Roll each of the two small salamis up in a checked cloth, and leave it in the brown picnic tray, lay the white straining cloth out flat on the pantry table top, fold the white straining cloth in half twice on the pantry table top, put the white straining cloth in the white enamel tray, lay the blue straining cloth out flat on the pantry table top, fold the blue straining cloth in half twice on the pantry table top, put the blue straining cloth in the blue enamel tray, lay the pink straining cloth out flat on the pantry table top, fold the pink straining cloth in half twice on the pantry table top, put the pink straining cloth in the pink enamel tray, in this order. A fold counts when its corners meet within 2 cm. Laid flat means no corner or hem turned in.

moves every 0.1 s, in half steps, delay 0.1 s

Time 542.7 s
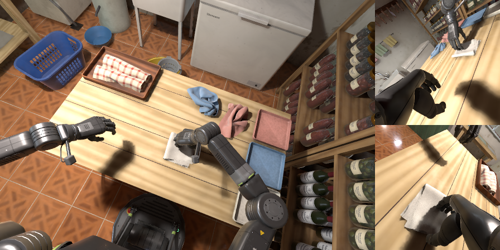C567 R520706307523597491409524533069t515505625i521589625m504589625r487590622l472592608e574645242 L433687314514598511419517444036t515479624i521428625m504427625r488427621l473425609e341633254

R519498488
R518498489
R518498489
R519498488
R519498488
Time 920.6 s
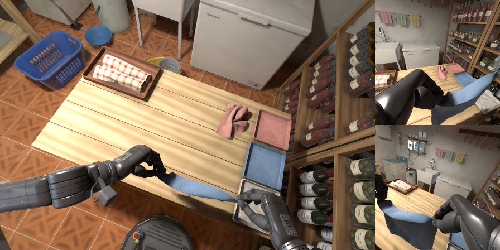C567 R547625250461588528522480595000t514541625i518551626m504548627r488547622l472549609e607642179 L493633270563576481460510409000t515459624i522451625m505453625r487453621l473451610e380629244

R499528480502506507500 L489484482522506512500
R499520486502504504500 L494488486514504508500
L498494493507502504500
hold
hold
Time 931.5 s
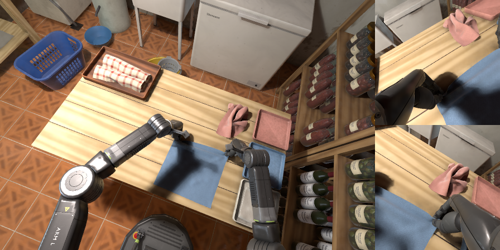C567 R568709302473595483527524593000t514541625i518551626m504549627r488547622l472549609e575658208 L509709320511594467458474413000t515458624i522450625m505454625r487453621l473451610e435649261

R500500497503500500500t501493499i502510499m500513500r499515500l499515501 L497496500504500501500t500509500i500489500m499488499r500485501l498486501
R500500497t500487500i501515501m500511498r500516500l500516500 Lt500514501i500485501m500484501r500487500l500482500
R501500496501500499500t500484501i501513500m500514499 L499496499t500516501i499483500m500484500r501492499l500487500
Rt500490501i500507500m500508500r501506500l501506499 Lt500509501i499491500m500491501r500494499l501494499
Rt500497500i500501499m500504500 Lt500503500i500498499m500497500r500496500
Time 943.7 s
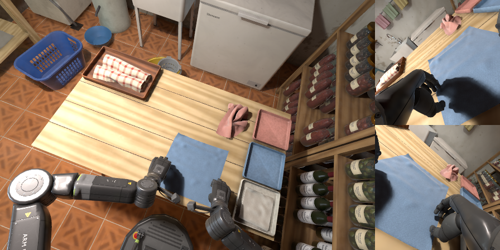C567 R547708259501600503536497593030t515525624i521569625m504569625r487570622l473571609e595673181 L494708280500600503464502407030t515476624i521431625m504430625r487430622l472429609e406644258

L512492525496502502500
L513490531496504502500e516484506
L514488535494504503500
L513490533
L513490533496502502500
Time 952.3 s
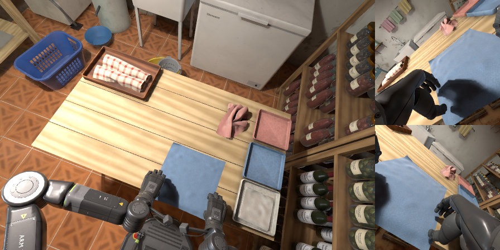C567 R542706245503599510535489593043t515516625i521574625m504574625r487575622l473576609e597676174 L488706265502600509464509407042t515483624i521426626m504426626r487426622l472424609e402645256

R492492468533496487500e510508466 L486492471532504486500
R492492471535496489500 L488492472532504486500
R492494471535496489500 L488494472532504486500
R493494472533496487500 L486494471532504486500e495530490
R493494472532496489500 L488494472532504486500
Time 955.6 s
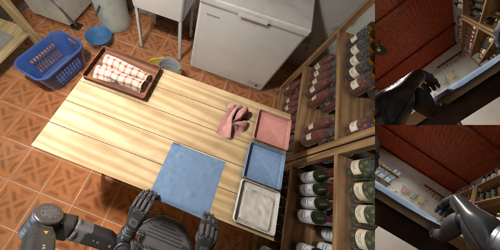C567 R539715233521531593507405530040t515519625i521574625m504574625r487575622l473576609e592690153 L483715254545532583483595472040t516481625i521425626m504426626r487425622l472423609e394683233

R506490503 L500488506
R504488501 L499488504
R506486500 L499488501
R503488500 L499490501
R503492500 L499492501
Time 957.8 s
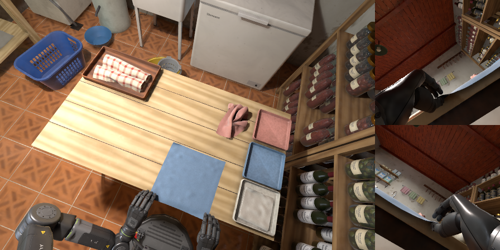C567 R540712233521531593507405530008t515532625i521555626m504555626r487552622l472558609e594689152 L482711254545532583483595472003t515467625i521448626m504448625r487446622l472442609e393681234

Rt500511499i500495500m500494500l500495500 L502500504t500490499r500505500l500506500
R503498506t500511499i500496500m500495500l500495500 Li500503499l500505500
R503498506t500512499i500496499l500496500 Lt500490499
Rt500512496i499495498 Lt500489498i500502499
Rt501521493i499490496m501495497 Lt501486495i499505498m500503498
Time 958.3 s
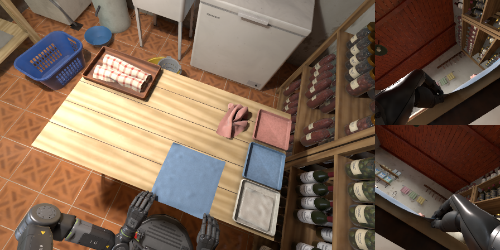C567 R539712233521531593507405530000t515536627i522551626m504549626r487547621l472550609e594689152 L482712254545532583483595472000t515463626i521450626m504452626r487453622l472450610e393681234

R502500504t502528490i498486494m501492496 Lt502479492i499510496m501505497
Rt503530489i498486494 Lt503474489i498513495m501507497
L502500504
hold
hold
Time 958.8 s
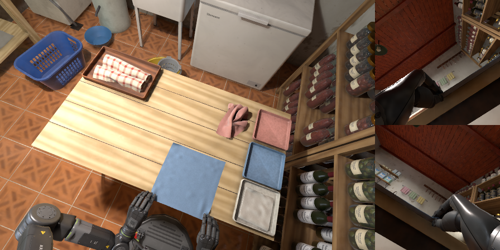C567 R539712233521531593507405530000t514539626i521550626m504548626r487547621l472549609e594689152 L482712254545532583483595472000t515461625i521451625m504454625r487453622l472451610e393682234

Rt504527490 Lt503475490
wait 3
R503490506493500502500 L502490504494500503500
R503480506485500505500 L503480506486500506500
R505468510478500509500 L503468508478500509500
R503464511474500511500 L502464510474500511500e479464514
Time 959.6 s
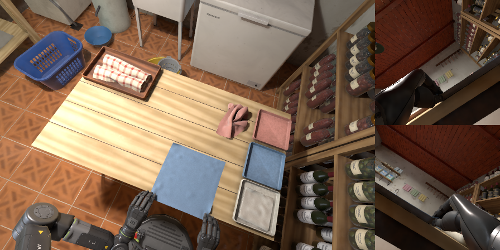C567 R540710233521538590510407537000t513540626i521551626m504549626r487547621l472549609e595688151 L482709254544539581481592466000t514461625i520451625m504454625r487453622l472451610e391680234

R506462514471500511500t503524491i499487494m500493496 L505462513471500511500t502481493i500508497m500504498e482462516
R508464518471500511500t503517494i499490496m500495497 L508466515469500513500t501487496i500506498m500502499e487462518
R509466522471500511500t502515496i499491497 L509468522471500511500
R509468525471500511500 L509468525471500511500
R511468526471500511500e519468526 L511470526471498511500
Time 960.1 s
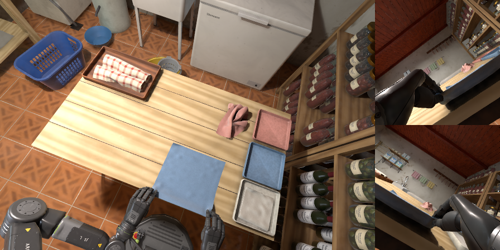C567 R541702237516561577519421559000t513540626i522550626m503549626r487547621l472549609e600681152 L484702258539562568472578444000t515461626i521450626m504453626r487453622l472451610e387671238

R511470526471500511500t503516495e518464530 L511472526471498511500t501485495
R512474528471500511500 L511474529471500511500t501487495
R511478529471500511500t503514495 L513476531471500511500t501486495
R513482531469500513500 L514482532469500513500t501484494i499508497m501504498
R513484533469500513500t503517494i498490496 L515486533469500513500t502481493i499509496
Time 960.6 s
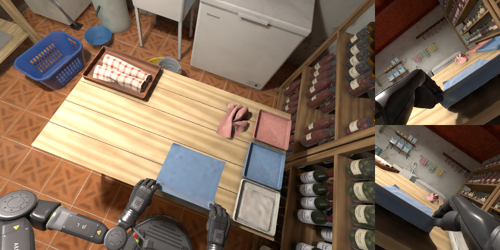C567 R544696244509580559525441577000t513540626i522550626m503549627r487547621l472549609e604673159 L487696265532581549466558426000t515461625i521450626m504453626r487453622l472451610e387661243

R516488536469500513500t503519494i498490496m501493497 L514488535469500513500t502480492i499510496m500505497e515458525
R514490535471498511500t503521493i498489496 L514490535471500511500t502478492i498512496e515456525
R516490536471498511500t504523492i499487495m501492496 L516490536471500511500t502477491i498513495m500506497
R516492536471500511500t504525490i499486494 L514490538471498511500
R514492535471500511500t504526490i498486494 L514492535471498511500
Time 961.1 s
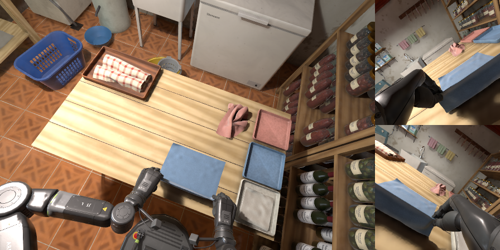C567 R547694253499593536530466589000t513541626i523549625m503549627r487547621l472549609e606665167 L490694273522594526461533414000t515459625i521449626m503453626r487453622l472451610e391651249

R514492535471500511500e499466537 L514494535471500511500
R515496533472500510500i494490495 L513496536474500511500t502480492i498512495m502505497
R517500535475500509500 L514500535476500508500t502479491i498513495
R514504535479500508500t504521492i495491496 L513506536479498508500t503478491
R516508536482500508500t505523491i497488495 L513510536480500506500
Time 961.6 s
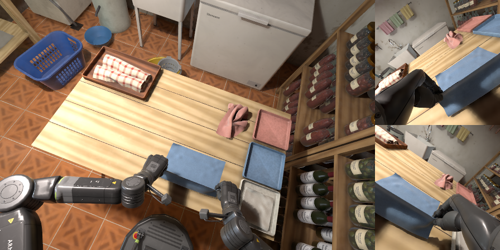C567 R551694261490599512532492594000t512543625i522549625m503550627r487547621l472549609e605658176 L494694282514599503460508409000t515459625i521449626m505453626r487453622l472451610e397645254

R516512536482500508500t505524491 L514512538482500508500
R516512536482500508500 L514512538482500508500
R516512536483500506500i500487494 L513512536482498508500e536488514
R517512535483500506500i501486494 L513512536482498508500t502478491
R515514533482500505500 L513512536483500506500
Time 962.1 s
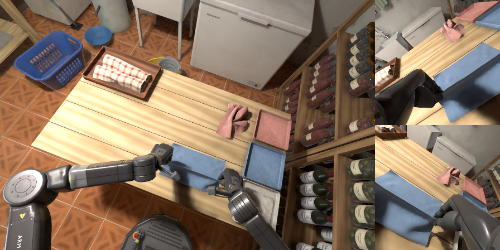C567 R554698270484599496531509595000t511543625i518550625m503550627r487547621l472549609e601657184 L497698291507599486461490409000t515458625i522449626m505452626r487453622l472451610e405643258

R515516533483500506500 L513516536483500506500
R515518533485500505500 L511518535486500506500m500507496
R515518531487500505500 L511518532487500505500
R512514525490500502500 L509514525492500503500
R508508515 L505508515494500503500
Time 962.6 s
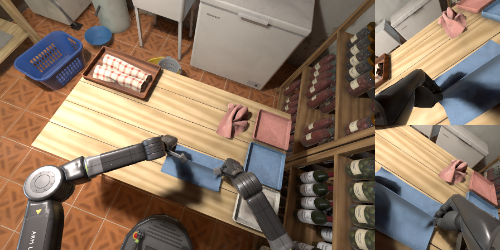C567 R558702279478596482530524592000t511543625i518550625m503550627r487547621l472549609e595656192 L501702300502596472461475411000t515458625i522449626m504452626r487453622l472451610e416644260

R503502506497500500500 L500502506
Rt506521492i502487495 L500500500
Rt505519494i502488496m502492496 L499498499
Rt505517494i500489496
Rt503514496i498492497m501493497 Lt501484494i498510496m500505497
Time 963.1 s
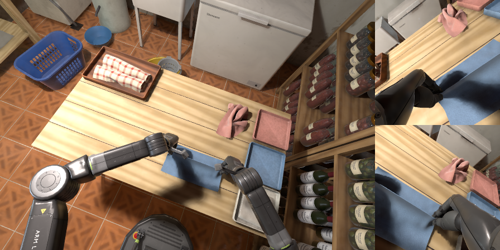C567 R558703280478595480530526592000t513542626i523549625m503550627r487547621l472549609e593656194 L501703301501596470462473412000t515458625i522449626m504452626r487453622l472451610e419644261

Lt501490496i499508497m500504498
Ri499492497
R500498497
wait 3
R503500503 L500500503
R505504507 L502502507499500501500
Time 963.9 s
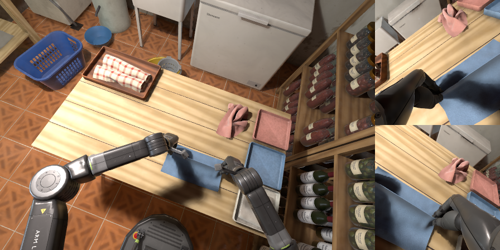C567 R558703280478596480530526592000t512542626i522550625m503550628r487547621l472549609e593656194 L501703302501596471462473412000t515459625i522449626m504453626r487453622l472451610e419644261

R503506511499500501500 L505506510
R505508513 L505508513497498500500
R505508515496500502500 L505508515497500500500
R505508515 L505508515497500500500
R505508515497500500500 L506508514497500500500
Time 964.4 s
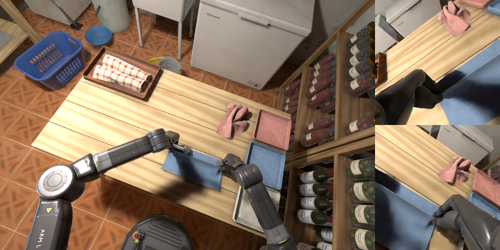C567 R559706284477595478530529591000t512542626i522550625m503550628r487547621l472549609e591656197 L503706305500595468462471412000t515459625i522449626m504453626r487453622l472451610e423645261

R506508514 L506508514499500501500
R506508514499500501500 L506508514499500501500
R506508514 L505508513499500501500
R505508510 L503506508
R502504507500500500500 L500504506499500501500
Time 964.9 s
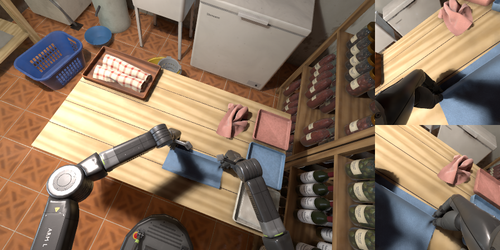C567 R561708288476594476530530591000t512542626i522550625m503550628r487547621l472549609e587656200 L504708309500594466462469413000t515459625i522449626m504453626r487453622l472451610e428647261

hold
hold
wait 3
R498498496 L499496499
R498496496 L497496497
hold
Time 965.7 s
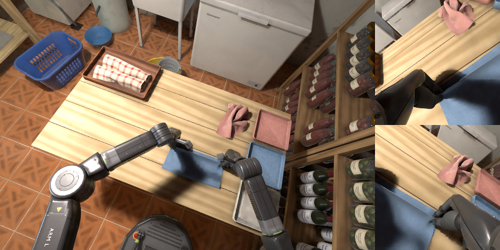C567 R561709289476594476530530591000t512542626i522550625m503550628r487547621l472549609e586657201 L504709310499594466462468413000t515459625i522449626m504453626r487453622l472451610e429647261

hold
hold
R499500499496500502500 L504498498497500500500
R497500500493500502500 L507498498493500502500
R494500500494500503500 L506500500
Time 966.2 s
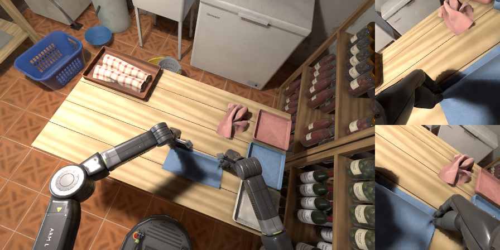C567 R561709289476594474530532590000t512542626i522550625m503550628r487547621l472549609e586656201 L505709309499593464463467413000t515459625i522449626m504453626r487453622l472451610e430647261

hold
hold
L498496496
hold
hold
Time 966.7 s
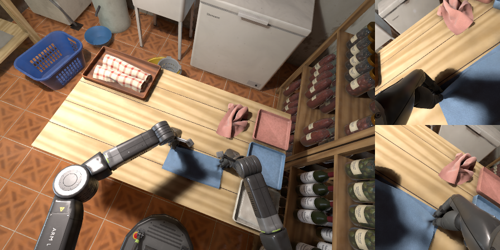C567 R560709289475593473529534589000t512542626i522550625m503550628r487547621l472549609e584656202 L505709309498593463463465414000t515459625i522449626m504453626r487453622l472451610e432647261

hold
R501498499503500497500t503512497i498494498m501496497r500502501l500501500 L500498497503500500500t501490497i499505498m500501499r500499500l500499500
R501496499506500497500t503502499i499503500m501503498r500509501l499508501 L500496497506500497500t500499499i499497500m500493500r500492500l499495500
R501496499507500498500t503490499i499509500m501513500r500513501l499515501e508496494 L497496497507500498500t500509500i499488501m500487501r500487501l499485501
R500496497507500498500t503485499i499516501m501512498r500514500l500517500 L497498497507500498500t500512500i499485501m500484500r500485500l499483500
Rt503486498i499517500m500512499r501508499l501511499 L499498499504500498500t501512500i500485500m500487500r500489499l500488500
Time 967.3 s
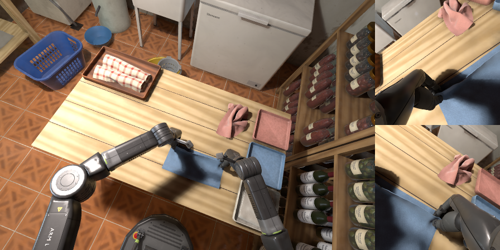C567 R561709289476594476530530591003t514538625i521554626m504558627r487556622l471560610e586656201 L505709309499594466462468413004t515463624i521444627m504444626r487443622l471442610e430647261

Rt500492499i500510499m500505499r500507500 Lt500507500i500493498m500493499r500493499l501494499
Rt500498500i500502499l500502500 Lt500502500i500499499
Rl500501500
hold
R500498500504500498500i500499500 L501498501504500498500
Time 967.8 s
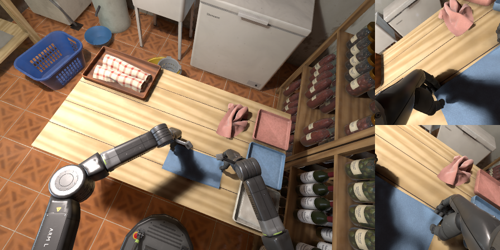C567 R561709289477595477530529591023t515528624i521566625m504565626r487565622l472568609e586656201 L505709310500595467462470413022t515472625i521434626m504435625r487434621l472433609e429647261

R503498506510500495500 L502498507510500495500
R508500512514500494500 L503498514515500495500
R508498518520500494500 L505498518520500494500
R509498522521500492500 L508498524521500492500e494500500
R511498524518500492500 L507500525518500492500
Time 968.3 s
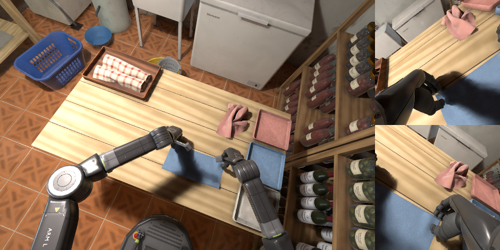C567 R563709293481597488531517593022t515528625i521565625m504565626r487565622l473568609e588657199 L506709314504598478461481410022t515472625i521435626m504435625r487434622l472432609e427648261

R512498522514500494500 L507496525515500495500
R511496521514500494500 L507496522513500495500
R508488515511500494500 L506488517513500498500
R503478508508500491500 L502480510513500501500
R497470503505498488500 L500470503512502505500
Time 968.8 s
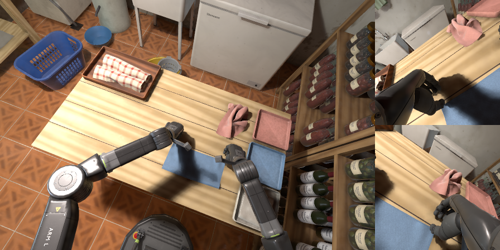C567 R566708299487599499531505595022t515528625i521565625m504565626r487565622l473568609e588658199 L508708320507599491460494408022t515472625i521435626m504435625r487434622l472432609e427648261

R496468499504498487500 L496468502510502507500
R496466499504498487500 L499466501512502508500
R497466497504498487500 L499466501512500508500
R497470497502498489500 L500470500510500507500
R497476497501498493500 L499476499506500505500
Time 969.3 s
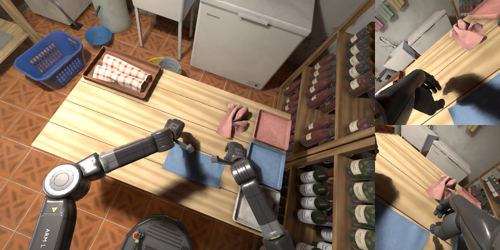C567 R565701299498600503530498595022t515528625i521565625m504565626r487565622l473568609e588655200 L508700321501600501460501409022t515472625i521435626m504435625r487434622l472432609e427644261

R499486499501500496500 L499486499503500503500
L500492497
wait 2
L499498499
R497496497500498500500t500498500i500502500m500502500r500503500l500502500 Lt500502500i500498500m500498500r500498500l500498500
R495498493500490500500t500496500i500504500m500504500r500505500l500504500e506494497 L497498492t500508500i500492500m500493500r500493500l500492500
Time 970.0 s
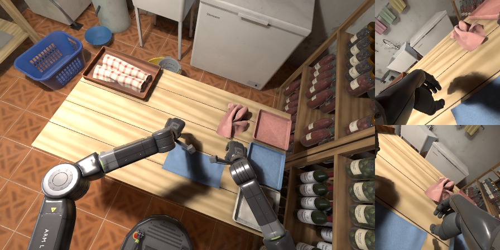C567 R565698299501600503530496595022t515528625i521565625m504565626r487565622l473568609e588653200 L508698322500600503460502409022t515472625i521435626m504435625r487434622l472432609e427642262

R493498490500482500500 L498500485500498500500t500513500i500487500m500487500r500488500l500487500
R489498485500476500500 L498500479500494500500t500512500i500488500r500488500e493494499
R487498482500470500500 L500500473500494500500m500493500l500493500
R485500481500466500500 L498498473501494501500
R485500481500466500500 L498500473500494500500
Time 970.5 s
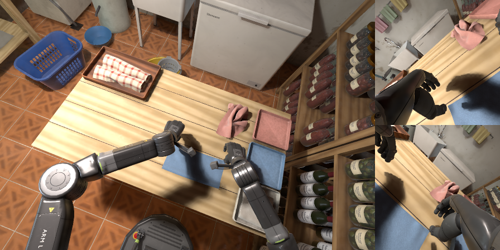C567 R563698297500600503513497599030t515524625i521569625m504569626r487570622l473572609e591653198 L507699318500600503462502407048t515485625i521421626m504422625r487421622l472419609e426642262

R482498481501466501500 L496500472500494500500
R484498479501466501500 L496500472500494500500
R485500481500466500500 L496500472500494500500
R485500481500466500500 L498502473500492500500
R484500482500466500500 L499502475500492500500
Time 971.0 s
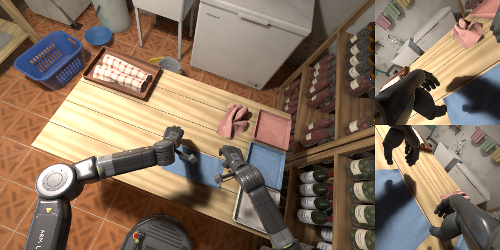C567 R559699292499600504483496598030t515524625i521569625m504569626r487570622l473572609e594654194 L507699312499600503467503405050t515486625i521420626m504421625r487420622l472418609e423642261

R484500482500466500500 L499504475500494500500
R481502485500466500500 L500504476500496500500
R481506485501466501500 L499504477500494500500
R480508484501466501500e497502503 L501504479500494500500
R481506485500466500500 L502506477500494500500
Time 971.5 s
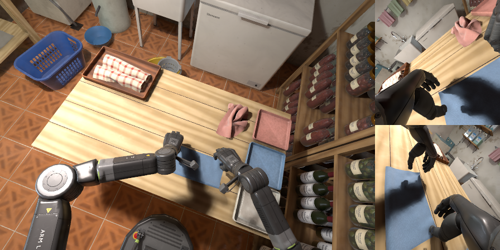C567 R555700289498600504454496589030t515524625i521569625m504569626r487570622l473572609e595655193 L507700306499600503473503404050t515486625i521420626m504421625r487420622l472418609e423643261

R481502485500466500500 L503506476500496500500
R480506484499466501500 L502506477500496500500
R481506485500466500500 L502506477500496500500e507498501
R480506487501466501500 L502506477499494501500
R481506485501466501500 L502504477500494500500
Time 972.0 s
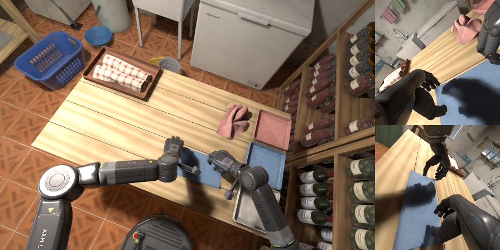C567 R550702285497600503430496571030t515524625i521569625m504569626r487570622l473572609e593656194 L507703300499600503477503403050t515486625i521420626m504421625r487420622l472418609e424644261

R482508484500468500500 L502506477500496500500
R485516489500476500500 L499516483500496500500
R488526492500484500500 L500526489
R494526495500492500500 L498528493
R499518499 L498518496
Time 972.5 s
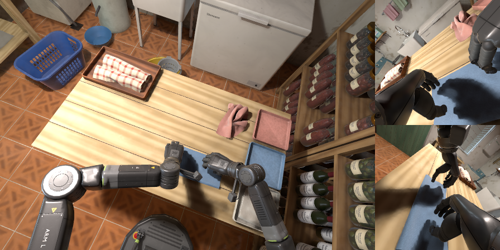C567 R546706282496600503415495552030t515524625i521569625m504569626r487570622l473572609e590659197 L508706296499600503481502402050t515486625i521420626m504421625r487420622l472418609e425647261

R499510499 L499510499
L499502499
hold
hold
R501502499 L499502499
R501508499 L499506499
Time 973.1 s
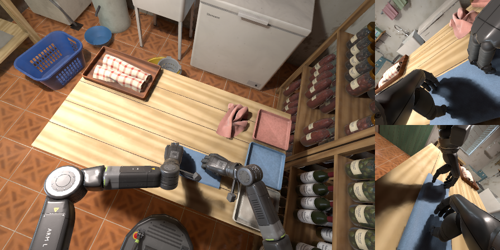C567 R545709282496600503414495551030t515524625i521569625m504569626r487570622l473572609e589661197 L508709296499600503481502402050t515486625i521420626m504421625r487420622l472418609e425648261

R499512499 L500510497
R499510499 L501508499
hold
L499504499t501500500
Rt500501500
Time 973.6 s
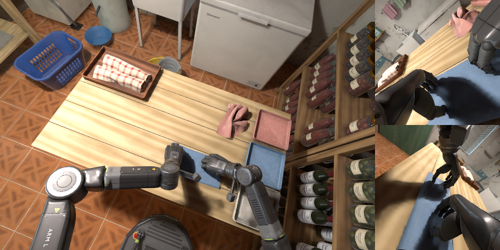C567 R546711282496600503414495551030t515524625i521569625m504569626r487570622l473572609e588662197 L508711296499600503481503402050t514486624i521420626m504421625r487420622l472418609e425649260

hold
Lt502500500
R498504496500502500500 L500504500501502501500
R497504492500508500500 L502502504501508501500t502499500
R494504486500516500500 L505502507500516500500
R491504481499524501500 L506502511501524499500
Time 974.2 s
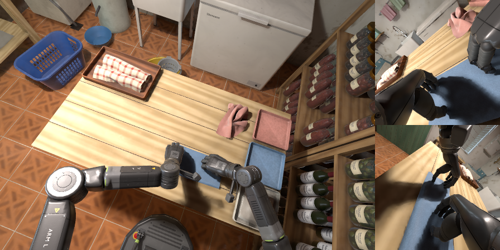C567 R545711282496600503416495554029t514525624i521569625m504569626r487570622l473572609e589662196 L508711297498600503477502403051t515487624i521420626m504421625r487420622l472418609e425649260

R491504478499526501500t501500500e526498472 L506502514501526499500
R491504478500526500500 L506502517500526500500t501497500
R489504479500526500500t502498500 L508504515500526500500
R488504478499528501500 L509502514501528499500e496492502
R486502479499528501500t503498500 L509502511501528499500t500496500
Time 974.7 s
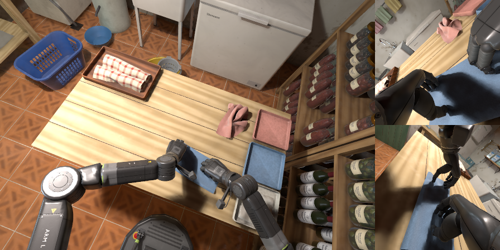C567 R543711278497600504430495572028t513526624i521569625m504569626r487570622l473572609e594661190 L510711300499600502456502410051t516487624i521421626m504421625r487420622l472418609e423648260

R488502481500528500500t503498501 L509504511501528499500
R485502481500526500500t503498501 L510504509500526500500
R485502481500526500500t502498501 L512504511500526500500
R485502481500528500500 L513504509501528499500
R485504481499528501500t502498501 L513504507501528499500t500497500
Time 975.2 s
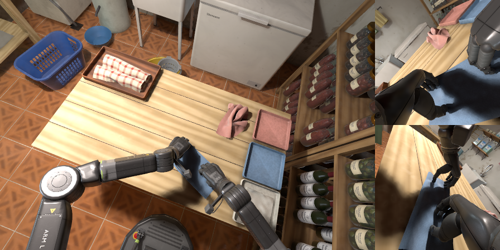C567 R540711274498600504447496585029t515525624i521569625m504569626r487570622l473572609e597662186 L513711303500600502438501421050t516486624i521421626m504421625r487420622l472418609e423646261

R484504479499528501500 L514504505500528500500
R484504479500528500500t502498500 L514504505500526500500i500500499
R482504481500528500500t502497500 L514504502500526497500t500497500
R481504482500526500500 L516504501500528497500
R481502482500526500500 L516504501500528500500
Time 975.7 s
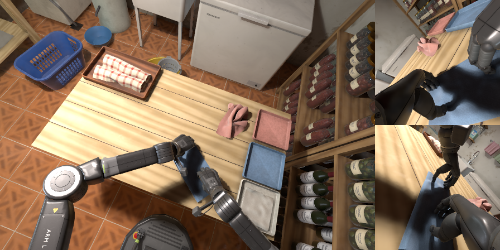C567 R536711269499600504471496596030t515525624i521569625m504569626r487570622l473572609e597665185 L517711304501600501420502440049t515485624i521421625m504421625r487420622l472418609e426646261

R481502482500528500500 L515504498500528500500
R481502482500528500500 L515504495500528500500i500500501
R478502482500528500500e485514511 L517504494500526497500t500498500
R477502484500528500500t501498501 L518504492500528497500e520510499
R477502484500528500500 L518504492499528499500m500499500
